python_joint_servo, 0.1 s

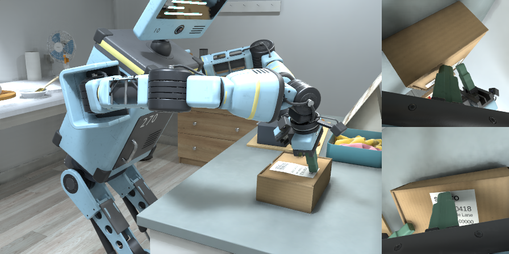R joints 133 27 -105 70 112 -65 44, 662 -130 86, 17 33 -93, -6 -94 -34, 0. L joints 139 26 -125 99 -120 2 -12, 604 -16 84, 41 -77 -49, 67 -11 73, 0. Torso joints 353. Base. Camera 780 -1100 447, -42 87 -27, 90 44 1
right.servo_j([2.315, 0.474, -1.832, 1.225, 1.954, -1.131, 0.770])
right.gripper.move(0.000)
left.servo_j([2.425, 0.457, -2.184, 1.719, -2.100, 0.034, -0.214])
left.gripper.move(0.000)
torso.move(0.353)
base.move(0.000, 0.000, 0.000)

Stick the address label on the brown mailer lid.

right.servo_j([2.313, 0.470, -1.835, 1.223, 1.953, -1.135, 0.771])
right.gripper.move(0.004)
left.servo_j([2.426, 0.449, -2.196, 1.713, -2.095, 0.031, -0.212])
left.gripper.move(0.002)
